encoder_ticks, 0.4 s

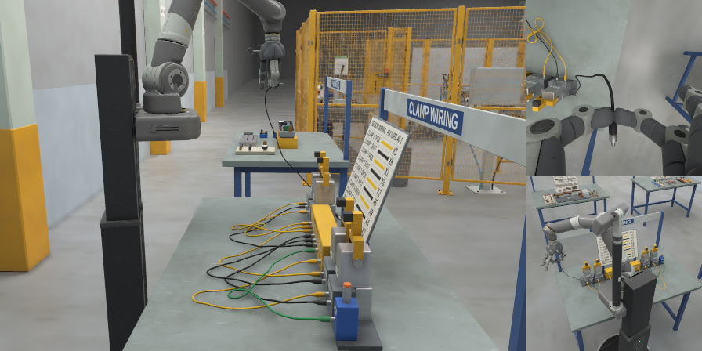R joints -36 17 0 96 -23 79 -72, 485 313 1323, 0 0 -100, 6 100 0, 0, tips 0 -13 158, 30 95 176, 0 8 160, -30 105 172. Torso joints 973. Base. Camera 61 -1640 1409, 19 96 -22, 98 -19 0
1635,2237,2050,3145,1792,2947,1225,0,0,-13,158,30,95,176,0,8,160,-30,105,172,973,0,0,2048

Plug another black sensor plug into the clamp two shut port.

1634,2239,2051,3142,1792,2951,1224,0,0,-10,157,30,105,171,0,4,158,-30,113,166,973,0,0,2048
